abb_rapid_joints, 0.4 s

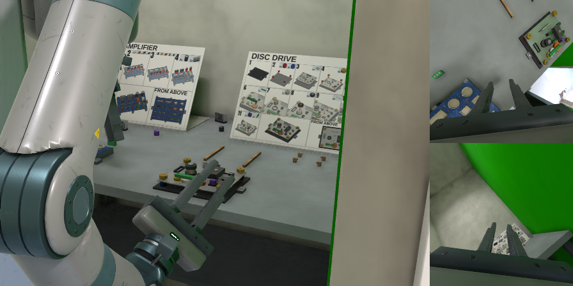R joints -39 37 -36 99 23 74 -148, 220 -214 170, 81 36 46, 59 -43 -69, 30. L joints 57 87 -125 139 24 -37 -97, 209 351 82, 11 -28 -95, 7 -95 29, 45. Torso joints 929. Base. Camera -197 -957 512, 46 83 -31, 88 -48 1
T_ROB_R: MoveAbsJ [-39.3,36.8,-36.2,99.0,23.4,74.1,-148.3], vmax, fine, tool0;
T_ROB_R: g_MoveTo 30.2;
T_ROB_L: MoveAbsJ [56.8,86.8,-125.2,138.9,23.7,-36.6,-97.4], vmax, fine, tool0;
T_ROB_L: g_MoveTo 45.0;
Set_torso [929.1];
Set_base [0.0,0.0,0.0];

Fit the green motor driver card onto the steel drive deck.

T_ROB_R: MoveAbsJ [-39.2,36.7,-36.2,98.8,23.4,74.2,-148.3], vmax, fine, tool0;
T_ROB_L: MoveAbsJ [40.5,96.4,-128.9,138.2,-17.6,-36.5,-94.4], vmax, fine, tool0;
Set_torso [930.1];
Set_base [0.1,0.1,0.0];
